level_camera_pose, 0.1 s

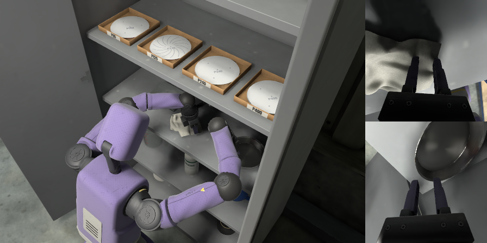R 186 1022 742, 40 92 3, 75 -35 57, 24. L 45 1089 924, 18 98 6, 36 -1 -93, 23. Camera 1110, 0 75 66, 100 0 0
R546755435540592503575465557024 L511772481518598506536499407023

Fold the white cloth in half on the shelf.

L511774481517598506536500407023
